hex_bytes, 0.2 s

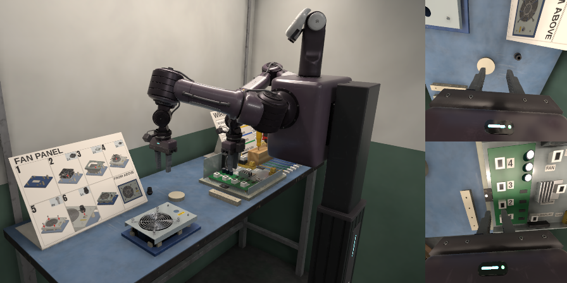R 100 509 1306, 0 100 0, 64 0 77, 22. L -184 482 1211, 0 100 0, -79 0 62, 45. Base. Camera 622, 1 29 96, 100 -3 0

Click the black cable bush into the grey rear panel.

80B8017F88008008007008429D27448037FA734971800800800
